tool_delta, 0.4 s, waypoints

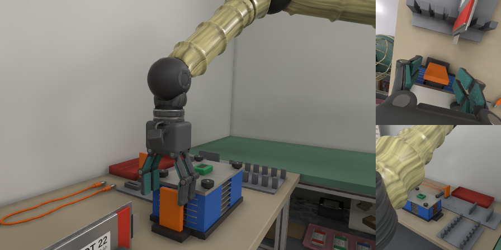R -36 205 510, 1 100 0, -85 1 52, 80. Base. Camera 1130, 0 13 99, 100 -3 0

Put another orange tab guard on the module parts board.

R500500520500500500500 B500500500
